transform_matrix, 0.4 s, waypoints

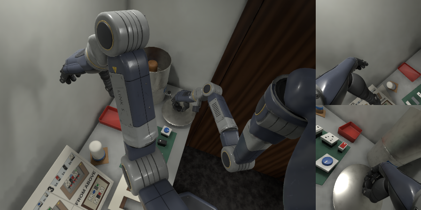R 369 -441 783, 0 0 -100, 100 0 0, 21, tips 15 28 124, 23 62 125, 3 65 126, -12 58 122, -28 60 109. L 538 -69 1233, 0 0 -100, -100 0 0, 96, tips 15 12 123, 21 -106 124, 4 -106 125, -13 -107 122, -28 -104 102. Base. Camera 257 176 1638, 21 -55 -81, -88 -47 9
right matrix: -0.001 1.000 0.002 0.369 1.000 0.001 -0.003 -0.441 -0.003 0.002 -1.000 0.783; gripper: 0.021; thumb: 0.015 0.028 0.124; index: 0.023 0.062 0.125; middle: 0.003 0.065 0.126; ring: -0.012 0.058 0.122; little: -0.028 0.060 0.109
left matrix: 0.000 -1.000 -0.003 0.538 -1.000 0.000 0.003 -0.069 -0.003 0.003 -1.000 1.233; gripper: 0.096; thumb: 0.015 0.012 0.123; index: 0.021 -0.106 0.124; middle: 0.004 -0.106 0.125; ring: -0.013 -0.107 0.122; little: -0.028 -0.104 0.102
base: 0.000 0.000 0.000

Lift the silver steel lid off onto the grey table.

right matrix: -0.001 1.000 0.002 0.369 1.000 0.001 -0.003 -0.440 -0.003 0.002 -1.000 0.770; gripper: 0.006; thumb: 0.020 0.061 0.110; index: 0.020 0.042 0.117; middle: 0.004 0.049 0.118; ring: -0.012 0.059 0.122; little: -0.027 0.061 0.109
left matrix: 0.000 -1.000 -0.002 0.538 -1.000 0.000 0.002 -0.069 -0.002 0.002 -1.000 1.233
